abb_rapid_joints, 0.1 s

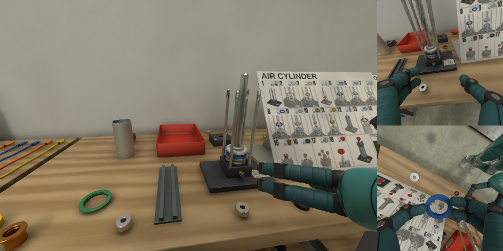R joints 73 95 -46 111 -73 101 98, 373 -383 243, 0 -1 -100, -50 87 0, 40, tips 0 -32 130, 12 24 130, -12 26 130. L joints 115 -15 -101 89 -131 97 34, 364 -204 89, 88 1 -47, -9 -98 -19, 74, tips 0 46 146, 12 -45 147, -12 -45 146. Torso joints 486. Base. Head -9 17. Camera 200 -14 238, 94 -14 -30, -15 -99 0
T_ROB_R: MoveAbsJ [72.9,95.0,-46.4,111.0,-73.3,100.6,98.0], vmax, fine, tool0;
T_ROB_R: g_MoveTo 40.0;
T_ROB_R: Set_thumb [0.0,-32.3,129.8];
T_ROB_R: Set_index [11.5,23.8,130.2];
T_ROB_R: Set_middle [-11.5,25.9,129.6];
T_ROB_L: MoveAbsJ [114.7,-14.6,-101.4,88.5,-131.1,97.3,33.5], vmax, fine, tool0;
T_ROB_L: g_MoveTo 74.4;
T_ROB_L: Set_thumb [0.0,46.3,145.5];
T_ROB_L: Set_index [11.5,-45.5,146.7];
T_ROB_L: Set_middle [-11.5,-45.0,146.5];
Set_torso [485.7];
Set_base [0.0,0.0,0.0];
Set_head [-8.7,17.2];

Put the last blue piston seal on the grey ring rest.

T_ROB_R: MoveAbsJ [77.5,87.8,-46.0,113.0,-72.8,103.8,115.3], vmax, fine, tool0;
T_ROB_R: g_MoveTo 36.0;
T_ROB_R: Set_thumb [0.0,-30.5,129.6];
T_ROB_R: Set_index [11.5,20.3,128.7];
T_ROB_R: Set_middle [-11.5,26.5,129.9];
T_ROB_L: MoveAbsJ [114.7,-14.6,-101.4,88.5,-131.1,97.2,33.5], vmax, fine, tool0;
T_ROB_L: g_MoveTo 74.0;
T_ROB_L: Set_thumb [0.0,47.0,145.1];
T_ROB_L: Set_index [11.5,-45.1,146.7];
T_ROB_L: Set_middle [-11.5,-44.6,146.5];
Set_base [0.0,0.2,0.0];
